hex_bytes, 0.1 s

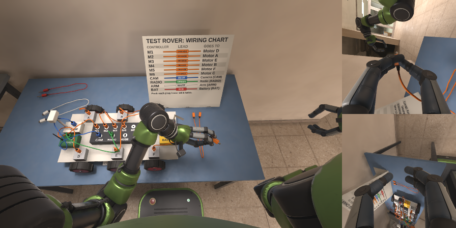R 546 561 291, -20 89 40, 7 42 -90, 24, tips 0 -22 145, 12 20 147, -12 20 146. L 143 568 215, 96 25 -9, -26 96 -12, 0, tips 0 8 143, 12 2 142, -12 -14 148. Base. Head -1 60. Camera 1647, 0 87 50, 100 0 0

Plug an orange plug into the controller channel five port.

800800800800800800CEB8008008008008008008008008007AE89A6F07C27B497AFF2800800800800800800800800800800800800800800
